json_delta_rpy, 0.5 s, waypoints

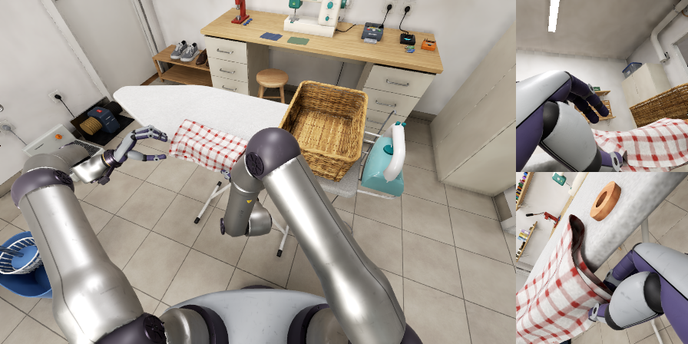R 514 109 827, 58 81 -11, 74 -57 -34, 1, tips 17 40 138, 23 58 139, 5 57 140, -12 53 134. L 564 332 900, 21 -91 -37, -41 26 -87, 52, tips 17 -17 137, 26 -86 138, 5 -86 138, -15 -86 134. Camera 45 0 1436, 61 0 -79, -1 -100 0

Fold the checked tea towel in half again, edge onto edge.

{"right": {"position": {"x": 0.0, "y": 0.1, "z": 0.0}, "grip": 0.00, "thumb": {"thumb_x": 6.0, "thumb_y": 46.7, "thumb_z": -24.8}, "index": {"index_x": -2.0, "index_y": -25.8, "index_z": -12.9}, "middle": {"middle_x": 0.0, "middle_y": -17.5, "middle_z": -10.0}, "ring": {"ring_x": -0.5, "ring_y": 0.3, "ring_z": 0.0}}, "left": {"position": {"x": -3.4, "y": 1.1, "z": 34.7}, "rotation": {"roll": 10.5, "pitch": 8.6, "yaw": 7.5}, "thumb": {"thumb_x": 0.2, "thumb_y": 0.7, "thumb_z": 0.2}, "index": {"index_x": 0.1, "index_y": -0.5, "index_z": 0.1}, "middle": {"middle_x": 0.0, "middle_y": -0.1, "middle_z": 0.0}, "ring": {"ring_x": -0.4, "ring_y": -0.1, "ring_z": -0.1}}}
